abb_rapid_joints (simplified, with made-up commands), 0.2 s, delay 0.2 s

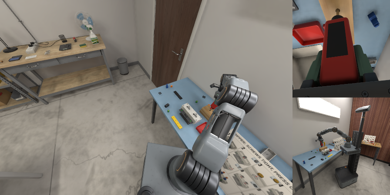R joints 27 53 63 -16 73 -55, 538 -302 1021, -25 -18 -95, 57 -82 0, 42. Torso joints 594. Base. Camera 16 178 1617, 63 10 -77, 16 -99 0
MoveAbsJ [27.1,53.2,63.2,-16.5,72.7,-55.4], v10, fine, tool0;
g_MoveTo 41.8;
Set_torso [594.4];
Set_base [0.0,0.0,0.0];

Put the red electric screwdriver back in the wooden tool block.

MoveAbsJ [27.1,54.0,63.6,-16.5,71.5,-55.1], v20, fine, tool0;
g_MoveTo 31.8;
Set_base [-0.2,0.0,0.0];
